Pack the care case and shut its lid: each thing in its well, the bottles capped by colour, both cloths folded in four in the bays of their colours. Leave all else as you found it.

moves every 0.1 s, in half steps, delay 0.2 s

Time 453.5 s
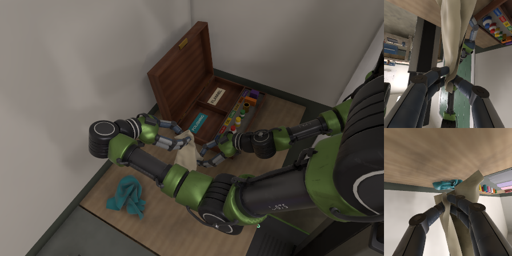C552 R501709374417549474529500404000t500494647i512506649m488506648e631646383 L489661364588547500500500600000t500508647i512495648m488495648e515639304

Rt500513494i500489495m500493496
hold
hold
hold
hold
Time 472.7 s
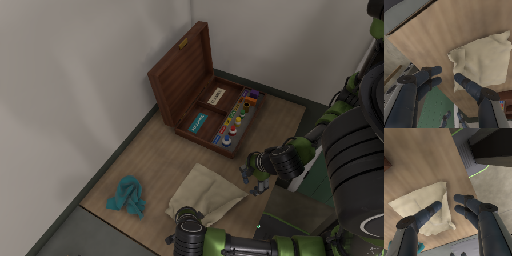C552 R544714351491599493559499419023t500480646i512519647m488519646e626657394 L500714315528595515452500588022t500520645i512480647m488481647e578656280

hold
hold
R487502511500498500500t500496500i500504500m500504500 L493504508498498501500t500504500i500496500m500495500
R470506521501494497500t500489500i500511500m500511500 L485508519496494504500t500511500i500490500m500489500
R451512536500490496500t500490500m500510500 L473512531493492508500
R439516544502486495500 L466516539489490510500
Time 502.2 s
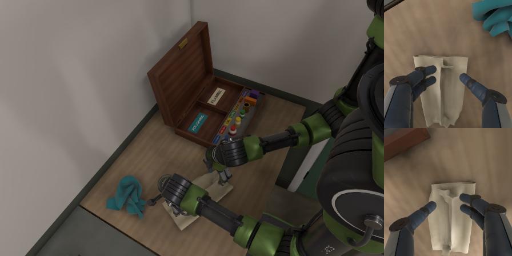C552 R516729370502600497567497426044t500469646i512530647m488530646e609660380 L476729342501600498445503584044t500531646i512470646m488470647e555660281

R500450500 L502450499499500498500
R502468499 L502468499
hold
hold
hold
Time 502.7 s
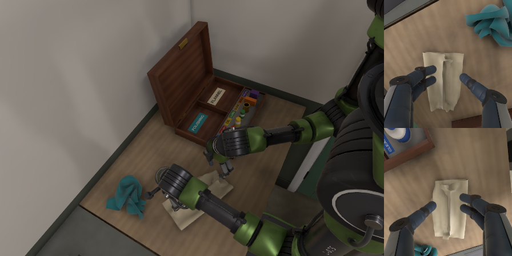C552 R516717370502600497567497426044t500469646i512530647m488530646e610660380 L475717342502600498445503584044t500531646i512470646m488470647e555660281

hold
R502508499500502500500t500501500i500499500 L506508499t500491500i500508500m500509500
R504518496t500505499i500497500m500497500 L511516499500498500500t500488500i500512500m500512500
R506528495500504500500t500504500 L515528499500496500500t500488500i500512500m500512500
R510536493500506500500t500502500m500498500 L519534497500494500500t500497499i500502499m500502499
R510540493500506500500t500505499i500496499m500496499 L521538496500494500500t500494498i500504499m500505499
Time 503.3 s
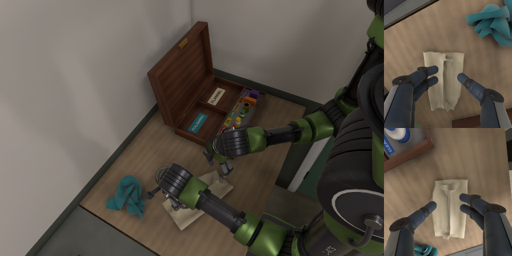C552 R516717370502600497566496425042t500470645i512529647m488530646e610660380 L476717342502600497445503584031t500524646i512476647m488477647e556660281

R510542493500506500500t500502500i500499500m500499500 L521538496500494500500t500499500i500501500m500501500
R508540494500506500500t500499500m500499500 L519540497500494500500t500496500i500503500m500504500
R506540495500506500500 L519542497500494500500t500495499i500505499m500505499
R504542496 L514542497t500500501i500502500m500501500
R504542498 L510542497t500502501
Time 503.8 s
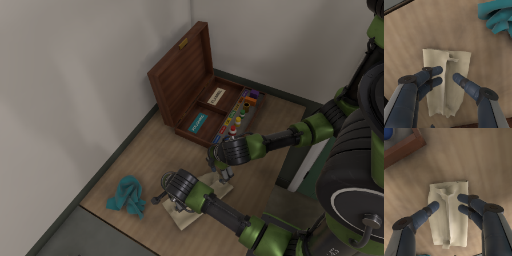C552 R518726368502600497563496423035t500475645i512526646m488527646e610660380 L480725342503600497442504581017t500517645i512482646m488483646e558660279

R504540498 L504540500i500499501
R502534499 L504534500
R502526499 L503528501
R500518500 L502520499
R500510500
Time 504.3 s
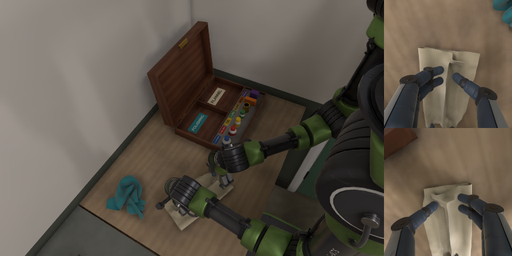C552 R518735368502600497562496422037t500473645i512526646m488526646e608660379 L482735342503600497440504580015t500517646i512484646m488485646e558660279

hold
L502500499
hold
hold
R504502498 L504502498
R504506496 L504506496
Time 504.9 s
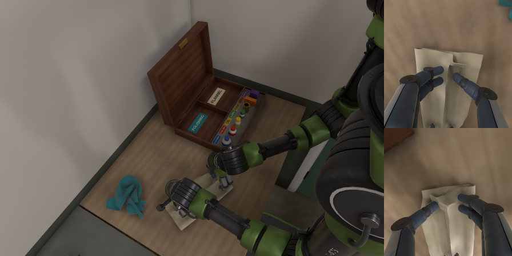C552 R518737368502600497562496422037t500473645i512526646m488526646e608660379 L482737341503600497440504580016t500517646i512484646m488484646e558660279

R506506495
hold
hold
hold
hold
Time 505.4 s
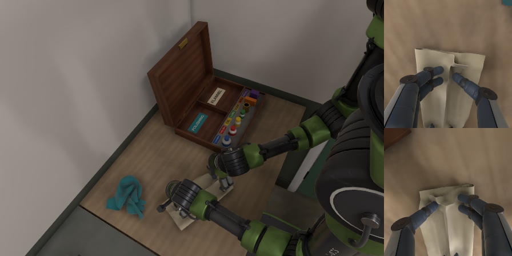C552 R518738367502600497562496422037t500473645i512526646m488526646e608660379 L482738341503600497440504580016t500517646i512484646m488484646e558660279

R500500500 L502502499
R500502500
R502504499 L502504499
R502504499 L503504501
R502504499 L503504501
R503504501 L502504499
R503504501 L502504499
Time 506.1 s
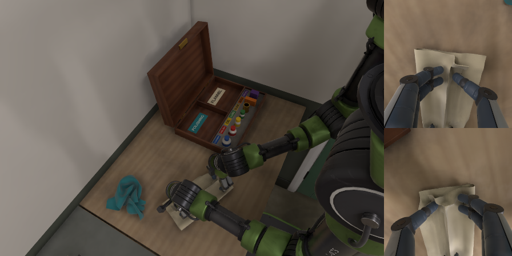C552 R518739367502600497562496422037t500473645i512526646m488526646e608660379 L482739341503600497440504580016t500517646i512484646m488484646e558660279

R503504501 L502504499
R502504499
hold
L502502499
Rt500500501 Lt500501500
hold
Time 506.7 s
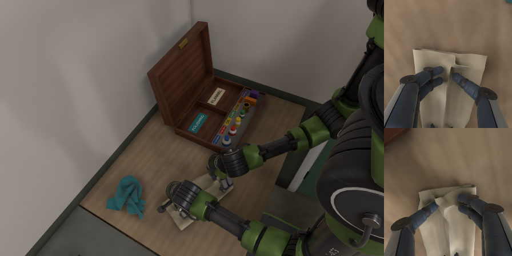C552 R518740367502600497562497422036t500473645i512526646m488526646e607660379 L482740341502600498440503580015t500517645i512484646m488484646e558660279

R503502501t500494501i500505500m500505500 L500502500t500506500i500496500m500495500
R498502505t500483500i500513500m500513500 L496502506t500516500i500487500m500487500
R494504510t500481500 L489502514t500525500i500482500m500482500
R491504513t500483500 L486502521t500525500
R491502513t500489500 L484502521t500519499
Rt500492500i500502500 Lt500512499
R498504505t500495500m500502501 L495502507t500505500i500501500m500501500
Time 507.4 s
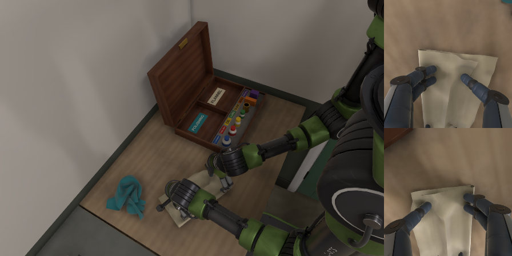C552 R517740369502600497562497422063t500458645i512538646m488538646e607660379 L480740343502600498440503580051t500537645i512468647m488469646e556660280

Rt500502500i500498500m500498500 Lt500494501i500504500m500504500
Rt500508500i500495500m500496500 Lt500488500i500506499m500506499
Rt500510500i500494500m500494500 L502502499t500488500
Rt500510500i500494500m500495500 Lt500491500i500505499m500505499
Ri500495500m500495500 Li500503500
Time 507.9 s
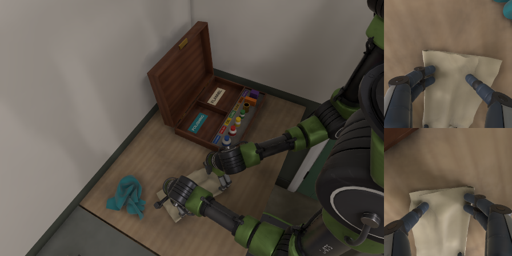C552 R516740370502600497562497422064t500455645i512537646m488536646e606660379 L479740345502600498440503580053t500540644i512470646m488469646e554660282

Lm500503501
Rt500503500i500497500m500497500
R504502500t500502500 Lt500500501
R504494500 L504496498i500501501
R504486500m500499500 L504488498
R504476498i500499500 L502476499
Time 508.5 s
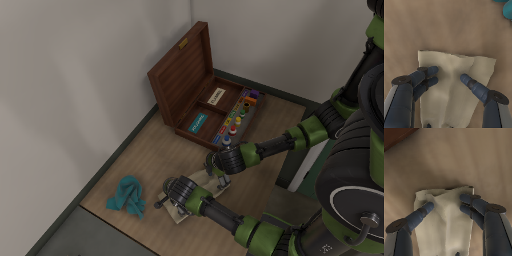C552 R516740370502600497562497422048t500465645i512530646m488529646e606660379 L479740345502600498440503580040t500532644i512474646m488475646e554660282

R502470499t500498500i500506500m500506500 L500468500
R502470499t500494500i500510500m500511500 L502470499t500504500i500490500m500490500
R502506499i500510500 L502506499
R502516499
hold
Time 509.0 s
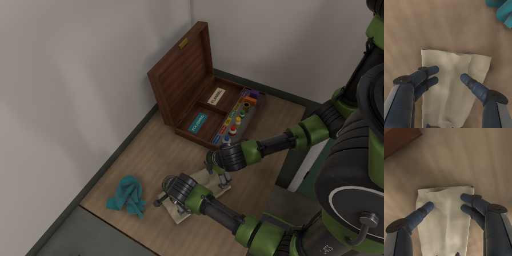C552 R516735370502600497562496422053t500464645i512534647m488533646e608660379 L479736345502600498440503580042t500533645i512473647m488473646e555660281

hold
hold
R499498503t500506500i500494500m500494500 L499496503t500494500i500506500m500506500
R494496505500502500500t500512500i500488500m500488500 L493494508t500488500i500512500m500512500
R485494510t500512500i500488500m500488500 L487492515t500488500i500512500m500512500
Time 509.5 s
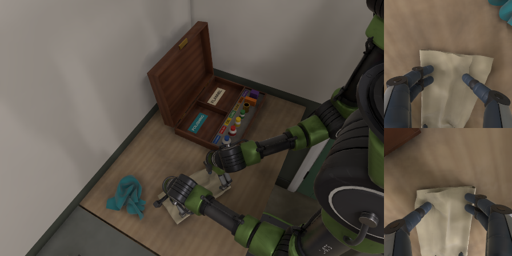C552 R516737370502600497562496422062t500460645i512539646m488539646e607660379 L479738345503600497440504580053t500536645i512465647m488465646e554660281

R479492513497502499500t500512500i500488500m500488500 L482492518497498499500t500488500i500512500m500512500
R478492513497502499500t500511500i500488500m500488500 L480492519t500497500i500501500m500501500
R478492513496504497500t500511500i500488500m500489500 L479490520497498499500t500494499i500505499m500505499
R479492513t500503499i500497499m500498499 L480490519497498499500t500497500i500504500m500503500
R480492514499504498500t500509497i500493498m500493498 L480490519t500496500i500505500m500504500
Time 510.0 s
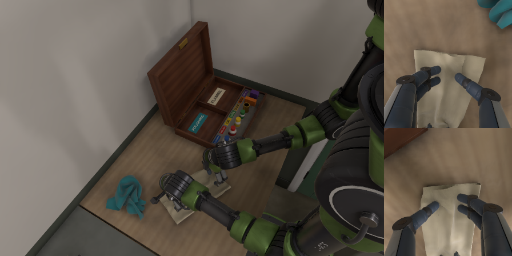C552 R513736372503600496561495421030t500476645i512524647m488523646e604660378 L476737348503600496440505580025t500521645i512479647m488479647e551660284

R482490513t500501500i500499500m500499500 L482490518497498499500i500504500m500504500
R483492511499502498500t500507498i500493499m500494499 L484492517t500496499i500503499m500503499
R488494508497502499500t500512495i500489496m500490497 L488494513t500488496i500509497m500509497
R491496504t500499501i500500501m500501501 L493496508499500498500t500498500i500502500m500501500
R495496503t500503500i500497500m500497500 L496496504t500494498i500506499m500505499
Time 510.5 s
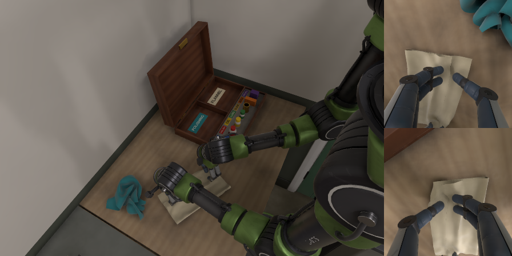C552 R508735375504600495559493420014t500485644i512515646m488516646e600660378 L471735352504600495439507579016t500517645i512484646m488484646e546660288

Rt500493504i500505502m500504502 Lt500506503i500497502m500497502
Ri500503501 Lt500505502
Rt500495502
Ri500502501
R502502499 Li500499500
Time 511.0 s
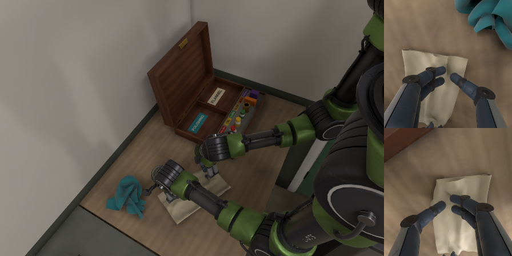C552 R507734376504600493559492419010t500486645i512513646m488514646e598660378 L470734353505600494439507579010t500514645i512487646m488486646e544660289

R505508497 L502508499
R506516495 L504516498
R506520495 L504520498
R504520496 L502520499
R504516498 L500514500
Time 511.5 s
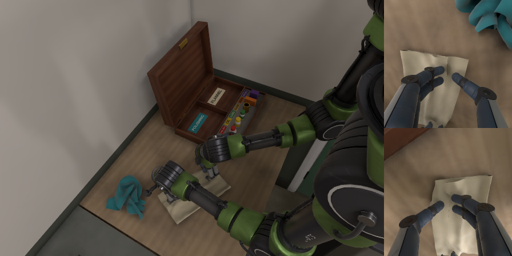C552 R507736375504600494559492419013t500484645i512515647m488515646e598660378 L470736353505600494439508579014t500516645i512485647m488485647e544660290

R502510499 L502510499
hold
L503500501
hold
hold
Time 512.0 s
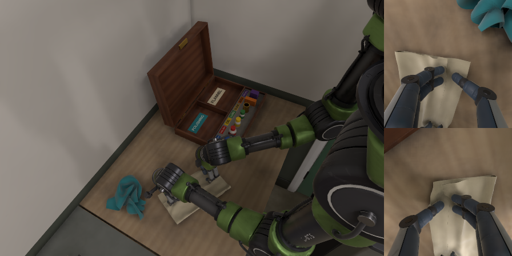C552 R507739375504600494559492419013t500484645i512515647m488515646e598660377 L470739353505600494439507579014t500516645i512485647m488485647e543660290

hold
R502500499 L502500499
R502502499 L502502499
R502504499 L502504499
R502504499 L502504499
R502506499 L502506499
R502506499 L502506499
R502506499 L502506499
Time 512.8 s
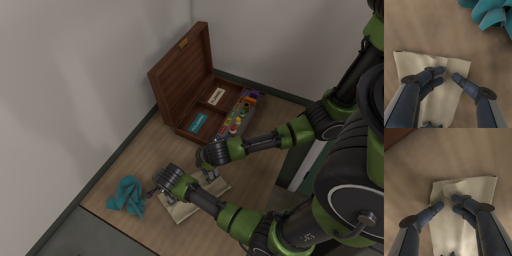C552 R508739375504600493559492419013t500484645i512515647m488515646e598660377 L470739353505600494439507579014t500516645i512485647m488485647e543660290

hold
hold
Rt500498501 Lt500502501
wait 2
R505504497502500499500t500488501i500509500m500509500 L504504496500500500500t500512501i500491500m500492500
R507504492503500501500t500476501i500518500m500518501 L509504491501500502500t500524500i500480499m500483500
R512504487505500502500t500465500i500524500m500524501 L512504487502500504500t500535499i500469498m500477500
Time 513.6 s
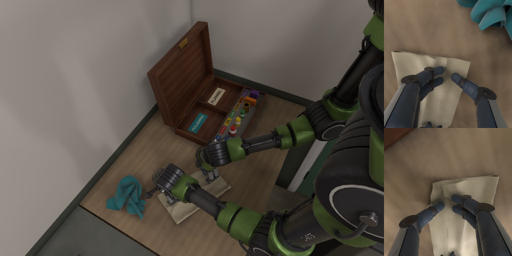C552 R507740375504600494559493419013t500485645i512515647m488515646e597660377 L470740353504600495439507579013t500515645i512485647m488485647e543660290

R515504486t500467498m500518500 L514504484504500503500t500533498i500480499m500482500
R517506485503500501500t500475498 L516504483t500525498i500492500
R515504486503500501500t500485498 L514504484501500502500
R513502489t500495500i500499500m500499500 L513502485501500502500t500503501m500502500
R511502490t500514502i500494500m500494500 L510502488t500483502i500507500m500508499
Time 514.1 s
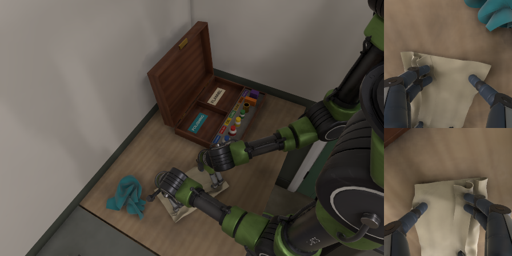C552 R509740373503600497559496419068t500452644i512537647m488537647e599660377 L472740351503600497438504579070t500548644i512459646m488463647e546660287

R510504493t500525500i500488498m500488498 L509504491t500472500i500513499m500513498
Rt500530497i500484497m500484497 Lt500469497i500516498m500516497
Ri500487498m500487498 Lt500478497i500513498m500513498
Rt500511499i500491499m500491499 Lt500490499i500509499m500509499
R500500500t500502502i500495501m500495501 Lt500498501i500505501m500505501
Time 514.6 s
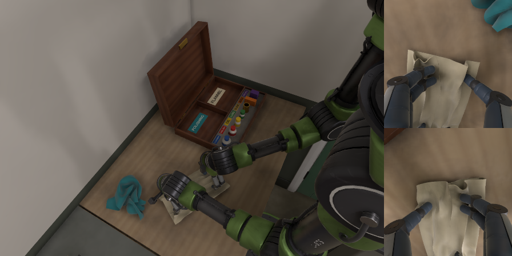C552 R511740371502600498559497419044t500466644i512527645m488527645e600660377 L473740349501600498438503579042t500532643i512471645m488474645e549660286

Rt500499502 Lt500501502
Rt500498502 Lt500502502
Ri500499501m500499501 Lm500501501
Rt500498501i500500501m500500501 Lt500503501i500500501m500500501
hold
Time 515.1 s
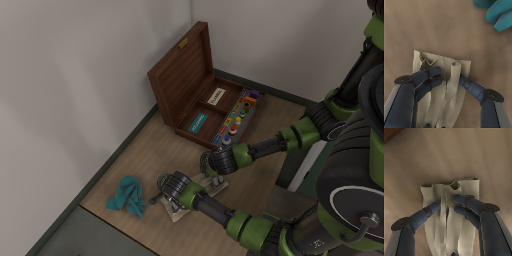C552 R511740370502600498559497419026t500476644i512519645m488518645e600660377 L473740349502600497438503579024t500522643i512479645m488483645e549660286

R501502502496500497500t500502500i500497500m500497500 L500502500496502496500t500499501i500502500m500503500
R501498502487498493500 L499500498489506492500t500498500i500503500
R500496504480498487500 L498498501482508487500m500503500
R498496505476500483500 L497498504478506482500
R494494510475500481500t500500501 L496496509474502479500t500501501
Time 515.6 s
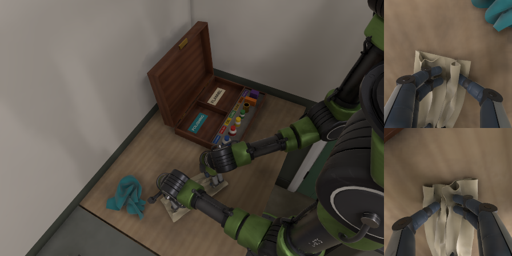C552 R511740371505600494559492419023t500476644i512516646m488516645e600660377 L473740349504600494440507580021t500521644i512481645m488485645e547660287

R491494513475500481500t500499501i500500501m500501501 L493496513474500479500m500500501
R488496517479500484500 L490496516476500483500t500504502i500495501m500491501
R485496519482500487500m500500501 L485496519479500486500t500506503
R506500495504500504500 L504500496506500504500t500507503
Ri500499500m500499500 Lt500507503
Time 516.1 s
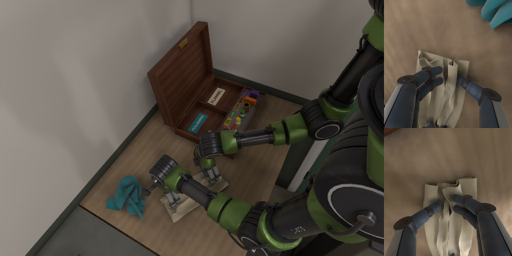C552 R509739373517596476556471423021t500478644i512516646m488516646e594659378 L472739351517596477444529578021t500520644i512480646m488482646e537658296

Rt500499501 Lt500507502
R506500495 Lt500507502
Rm500499500
hold
hold
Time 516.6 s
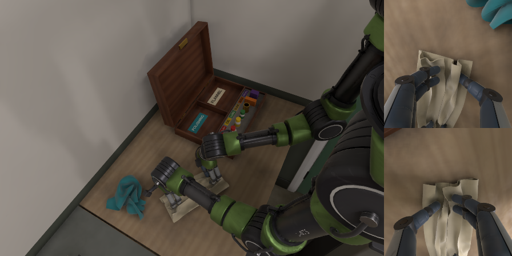C552 R510739372514597480557475422021t500477645i512515646m488516646e595659378 L472739350514597481443523579030t500525646i512477646m488477646e539659294

Ri500499500m500499500
Rt500499500
R500500500498500496500 L502504499495500498500
R496500506495500494500 L497504504490500494500
R490500512491500491500 L492502511487500491500
